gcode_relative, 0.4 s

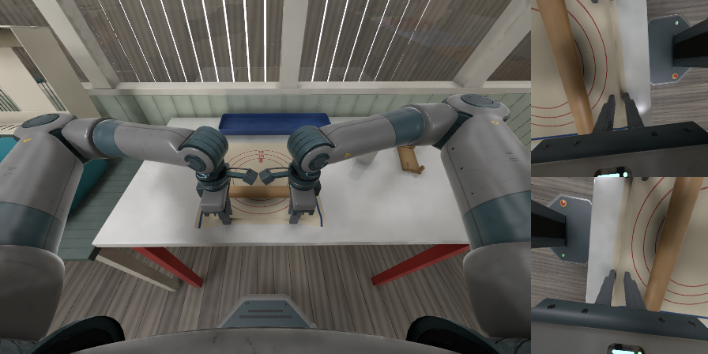R 395 -83 853, 0 0 -100, 100 2 0, 21. L 392 115 853, 0 0 -100, -100 -2 0, 21. Base. Head 0 49. Camera 132 0 1332, 66 0 -75, 0 -100 0

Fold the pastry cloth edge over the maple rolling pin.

T1 G91 G1 X3.2 Y0.4 Z0.5 A0.0 B0.0 C0.0 S16.8
T2 G91 G1 X2.7 Y-0.1 Z0.0 A0.0 B0.0 C0.0 S16.7
